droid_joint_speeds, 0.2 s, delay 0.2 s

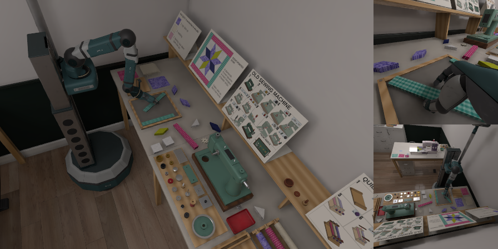R joints 21 61 131 -61 50, 493 -126 25, 50 31 -81, 52 -85 0, 26, tips 15 18 124, 15 75 125, 7 43 73. Torso joints 687. Base. Camera 97 -1354 1247, 32 58 -75, 91 -42 7

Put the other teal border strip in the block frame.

[0.07, -0.11, 0.06, 0.22, 0.07, 0.73, 0.000, 0.000, 0.000, 0.000, 0.000, 0.000, 0.000, 0.000, 0.000, 0.000, 0.000, 0.000, 0.00]
